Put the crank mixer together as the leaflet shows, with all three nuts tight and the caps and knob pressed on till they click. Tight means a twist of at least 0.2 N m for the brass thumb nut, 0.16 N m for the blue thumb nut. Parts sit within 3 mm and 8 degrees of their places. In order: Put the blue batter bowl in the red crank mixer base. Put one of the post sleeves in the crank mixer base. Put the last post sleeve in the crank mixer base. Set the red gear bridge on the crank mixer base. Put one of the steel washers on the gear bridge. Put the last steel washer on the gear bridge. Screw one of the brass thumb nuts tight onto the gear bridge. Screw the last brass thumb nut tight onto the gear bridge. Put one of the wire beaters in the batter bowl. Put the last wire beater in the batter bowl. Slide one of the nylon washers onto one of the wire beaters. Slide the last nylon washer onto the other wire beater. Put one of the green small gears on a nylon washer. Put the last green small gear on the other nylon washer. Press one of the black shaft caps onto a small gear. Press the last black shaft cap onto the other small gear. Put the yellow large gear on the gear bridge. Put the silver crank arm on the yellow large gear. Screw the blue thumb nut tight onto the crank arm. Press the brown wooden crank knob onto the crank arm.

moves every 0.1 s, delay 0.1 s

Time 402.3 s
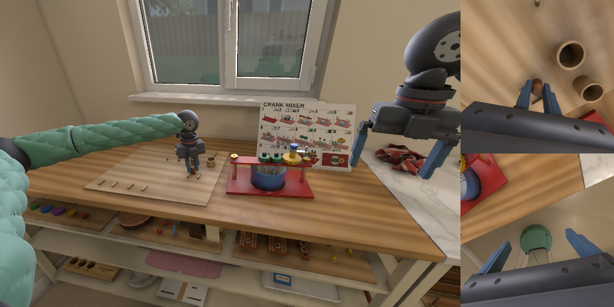C529 R579553329500600500592500462110e676520253 L459610416500600500589500546022e350558353

L501489498e503495503
L501484498
L500483499
L500486499
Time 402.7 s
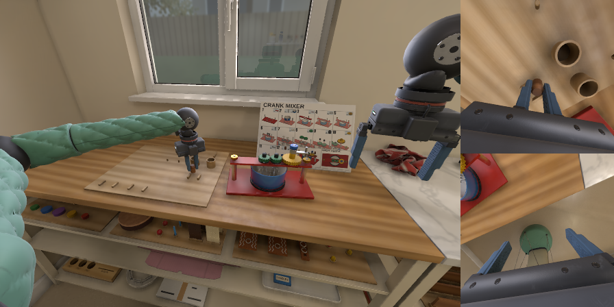C529 R579553329500600500592500462110e677520253 L459606416500600500589500546022e350557353

hold
hold
L501498499
hold
L503493498
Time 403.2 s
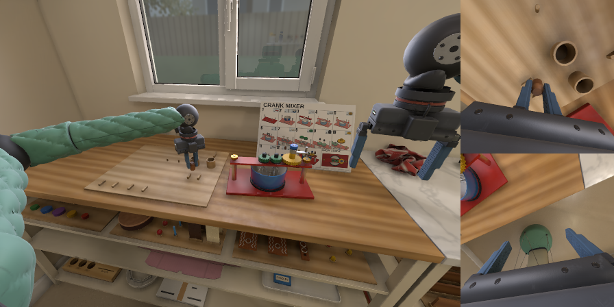C529 R579553329500600500592500462110e677520253 L459604416500600500589500546022e350556353

L507485498
L517477496500499500500
L527472494500498500500
L538470493500498500500e530489525
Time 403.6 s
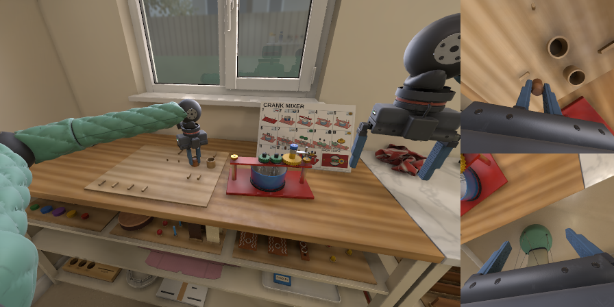C529 R579553329500600500592500462110e677520253 L466597415500600500588500548022e354554356

L545469492500498500500e535488528
L550469490500497500500e541486530
L551471490500497500500e542488529
L551473490500497500500e545486528
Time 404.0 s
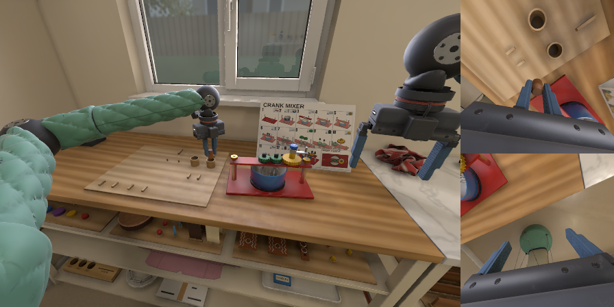C529 R579553329500600500592500462110e676520253 L485585411500600500586500551022e368548367

L552474490500497500500
L554475489
L555476490500498500500
L555478489500497500500e552487522
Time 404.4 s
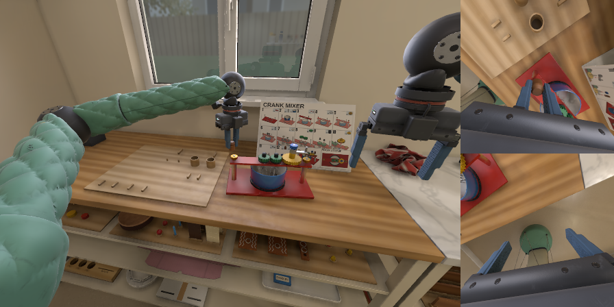C529 R579553329500600500592500462110e676520253 L506575407500600500584500554022e386543376

L555479489501496500500e551486519
L555480489501497499500e553486517
L554482490500497499500
L555484490500497500500
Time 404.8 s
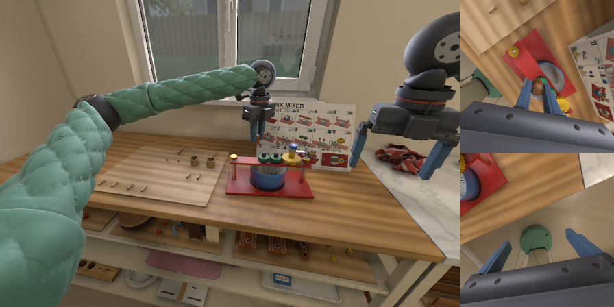C529 R579553329500600500592500462110e676520253 L529568403500600500582500558022e407536383

L556485490500497500500e558489511
L555487490500497499500
L554490490501497499500
L550494490501497500500
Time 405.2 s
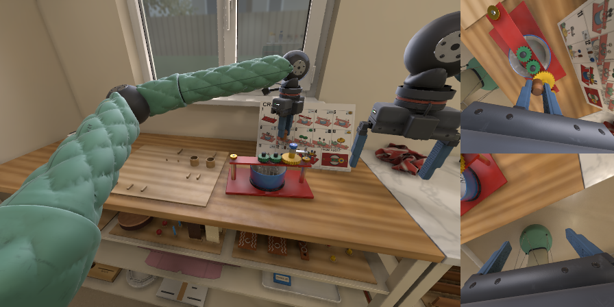C529 R579553329500600500592500462110e676520252 L552562399500600500579500561022e429531386

L544498491500498500500e548498503
L534501493500498499500
L524502495
L513502497
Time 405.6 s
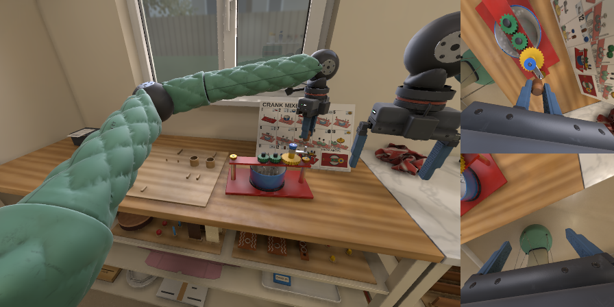C529 R578553329500600500592500462110e675520253 L567563396500600500577500564022e443530386

hold
hold
hold
hold
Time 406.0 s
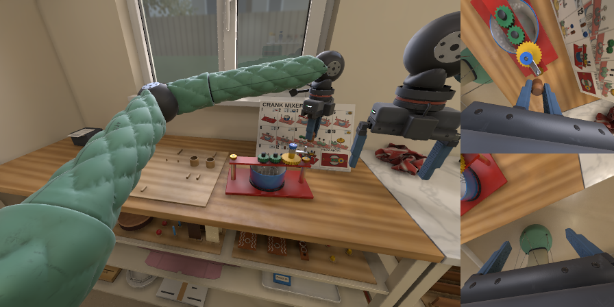C529 R578553329500600500592500462110e675520253 L569563396500600500577500564022e444530386

hold
L498499500
L497499500
hold
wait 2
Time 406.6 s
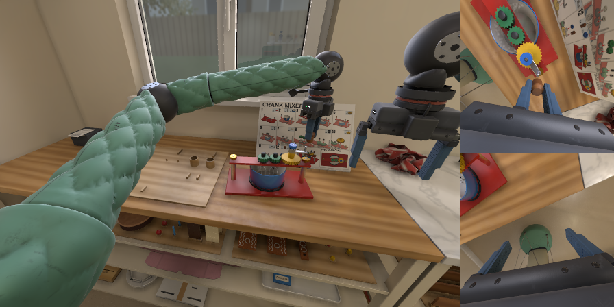C529 R579553329500600500592500462110e675520253 L568564396500600500577500564022e444530386

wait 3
L496504502
L494510503
L495513503
L497510501
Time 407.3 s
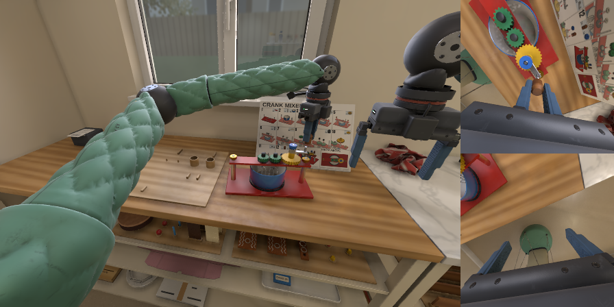C529 R578553329500600500592500462110e675520253 L567567397500600500577500564022e443533387

L498505500
hold
L499498499
hold
L499499499
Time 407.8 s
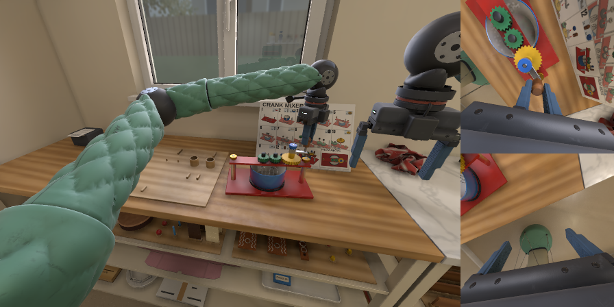C529 R579553329500600500592500462110e675520253 L567569397500600500577500564022e442533387

L499501499
L499502499
L499503499
L499504499e505504501
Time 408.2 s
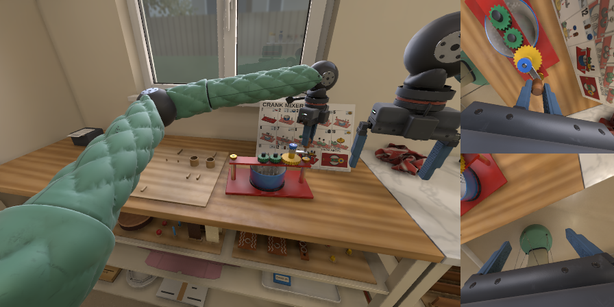C529 R579553329500600500592500462110e675520253 L567570397500600500577500564022e442534387

L498508499e503505501
L498510500
L499511500
L499508500
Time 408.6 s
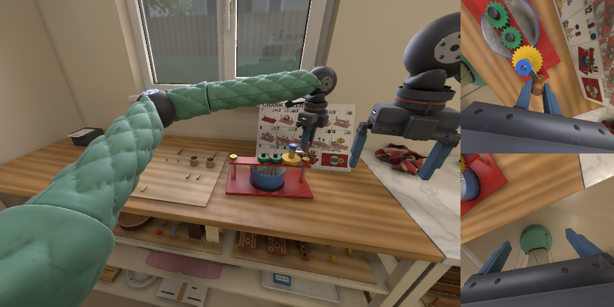C529 R579553329500600500592500462110e675520253 L567575397500600500577500564022e442536387

L499504499
hold
hold
hold
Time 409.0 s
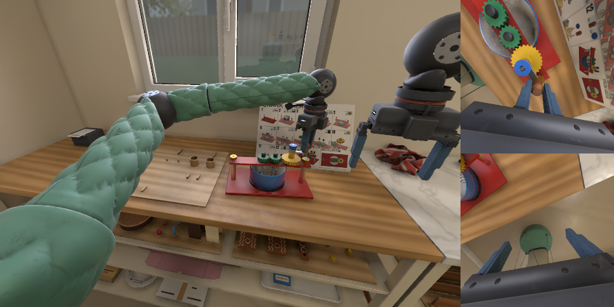C529 R579553329500600500592500462110e675520253 L567575397500600500577500564022e442536388

L498501500
L498499500
L498497500
L498495499
L498495499
hold
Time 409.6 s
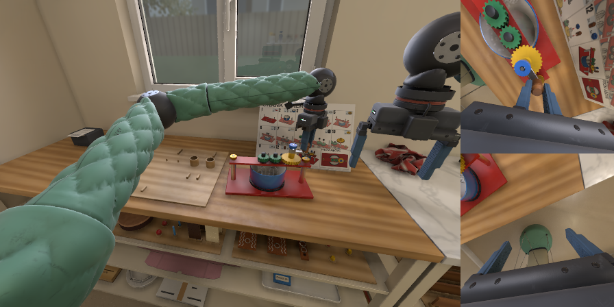C529 R578553329500600500592500462110e675520253 L567574397500600500577500564022e442536387

hold
hold
L499498499
L499500499
hold
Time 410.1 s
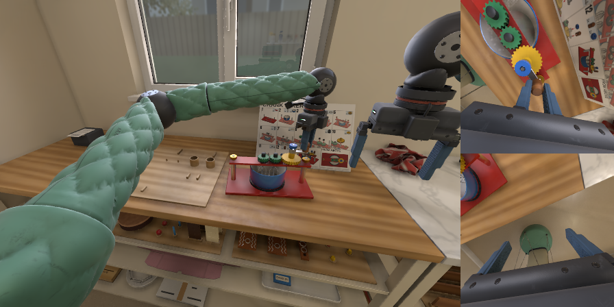C529 R579553329500600500592500462110e675520252 L567574397500600500577500564022e442536387

hold
hold
L499499500500499500515
L499499500500499500509
hold
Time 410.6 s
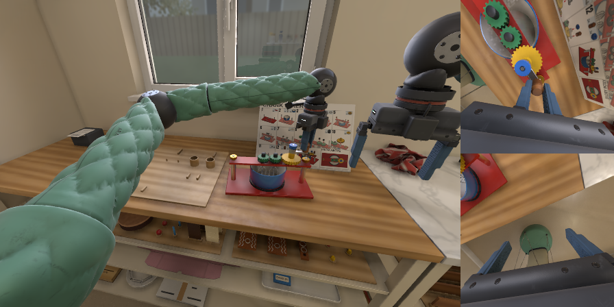C529 R579553329500600500592500462110e675520253 L567574397500600500577500564026e442536387

hold
hold
hold
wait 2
L498490499
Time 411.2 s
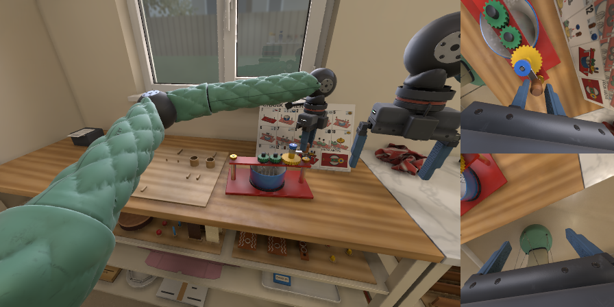C529 R579553329500600500592500462110e675520253 L567575397500600500577500564031e442536387

L498482499
L498476496
L496474492e504490498
L493470485e500486497
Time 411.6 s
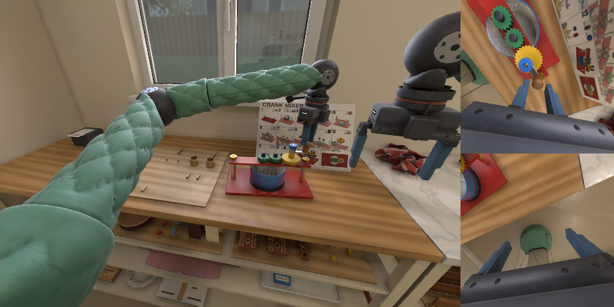C529 R579553329500600500592500462110e675520252 L567566396500600500577500564031e442532386

L490468478e497486497
L487466471e495487497
L485465467e494488497
L485466465e494487496
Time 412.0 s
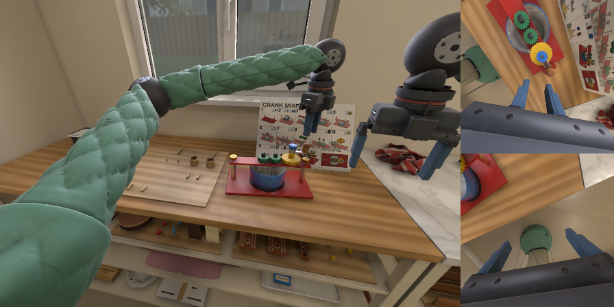C529 R579553329500600500592500462110e675520253 L562553385500600501577499564031e439525385

L486470466e493478493
L488475470e492472491
L489480474e493477492
L491489481e496491497
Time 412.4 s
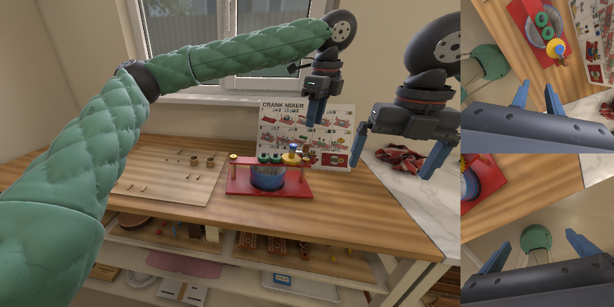C529 R579553329500600500592500462110e675520253 L557543373500600501577500564031e434514381

L493495487
L496498493
hold
hold
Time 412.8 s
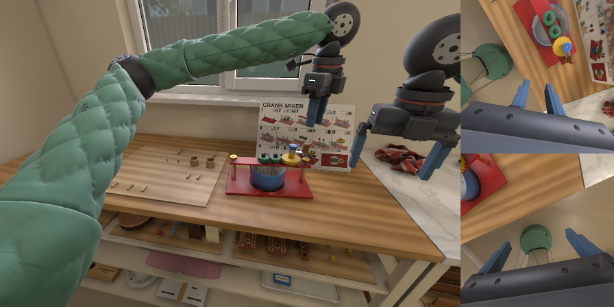C529 R579553329500600500592500462110e676520253 L556542370500600500577500564031e433513381

hold
hold
hold
L498499500
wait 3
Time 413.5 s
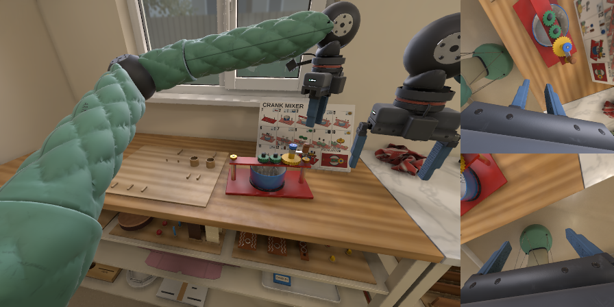C529 R579553329500600500592500462110e676520253 L556542370500600500577500564031e433513381

hold
hold
hold
hold
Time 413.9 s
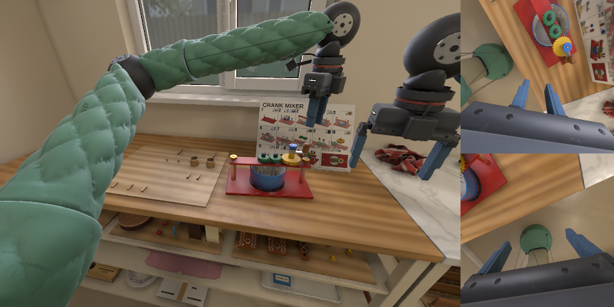C529 R579553329500600500592500462110e676520253 L556542370500600500577500564031e433513381

hold
hold
hold
hold
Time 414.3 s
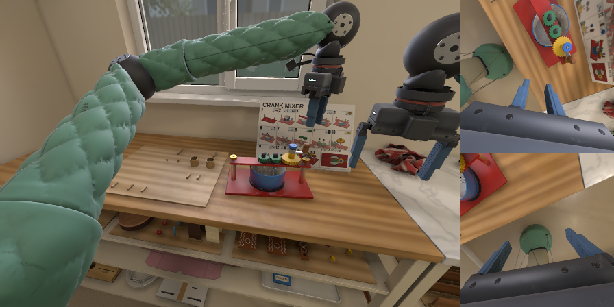C529 R579553329500600500592500462110e676520253 L556542370500600500577500564031e433513381

done
